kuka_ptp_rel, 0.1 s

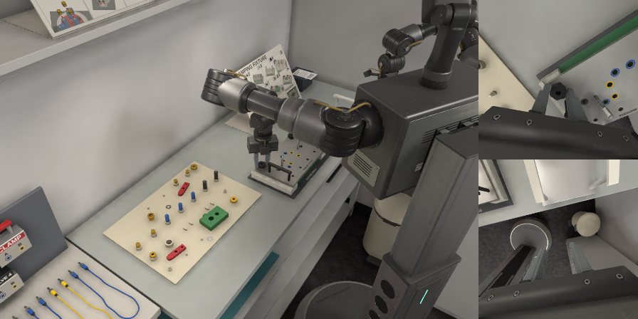R joints 109 37 -116 127 -69 3 -33, 427 -252 200, 0 0 -100, 50 -87 0, 44. L joints 93 33 -123 108 -59 -7 -33, 469 255 70, 0 0 -100, -28 -96 0, 31. Torso joints 850. Base. Camera -552 832 1043, 70 -33 -63, -43 -90 0

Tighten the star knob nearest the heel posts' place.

L: PTP_REL {A1 -0.57, A2 0.31, A3 1.05, A4 -0.08, A5 -0.85, A6 -0.23, A7 6.74}
L: GRIP(46.1)
